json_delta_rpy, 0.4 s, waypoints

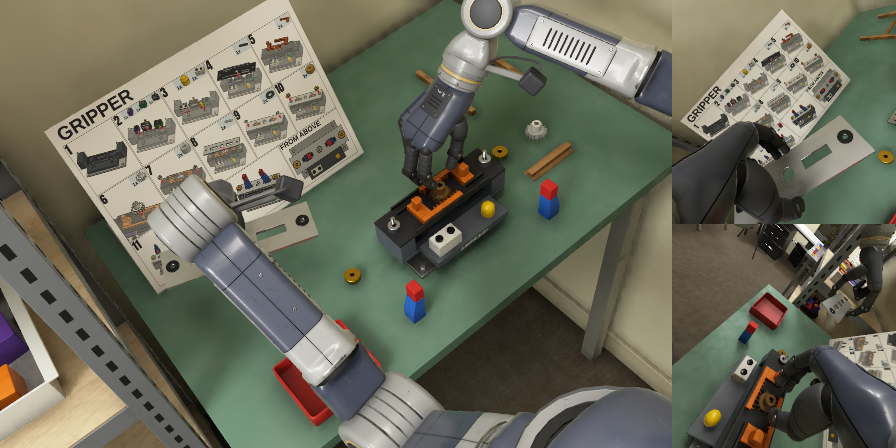R 571 -65 132, 0 0 -100, 0 100 0, 27, tips 15 26 124, 24 68 126, 7 68 125, -10 40 66, -22 39 60. L 632 233 187, 2 -1 -100, -94 34 -2, 56, tips 15 -11 124, 24 -81 125, 7 -81 125, -10 -42 56, -22 -41 51. Base. Camera 37 369 940, 55 -26 -79, -60 -79 -16

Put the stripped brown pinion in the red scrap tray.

{"right": {"position": {"x": -0.3, "y": 0.9, "z": -16.4}, "grip": 0.19, "thumb": {"thumb_x": 1.0, "thumb_y": 8.0, "thumb_z": -1.0}, "index": {"index_x": 0.0, "index_y": -4.0, "index_z": -1.0}, "middle": {"middle_x": 0.0, "middle_y": -4.0, "middle_z": -1.0}, "ring": {"ring_x": 0.0, "ring_y": 0.0, "ring_z": -2.0}, "little": {"little_x": 0.0, "little_y": 0.0, "little_z": -2.0}}, "left": {"position": {"x": 0.0, "y": 0.0, "z": 0.4}, "grip": 0.43, "thumb": {"thumb_x": 1.0, "thumb_y": -11.8, "thumb_z": -0.9}, "index": {"index_x": -1.0, "index_y": 6.3, "index_z": -0.9}, "middle": {"middle_x": -0.2, "middle_y": 6.3, "middle_z": -1.9}, "ring": {"ring_x": -0.5, "ring_y": 0.4, "ring_z": 0.4}, "little": {"little_x": 0.7, "little_y": 0.9, "little_z": 0.8}}, "base": {"forward": 0.0, "left": 0.1, "turn_left": 0.0}}
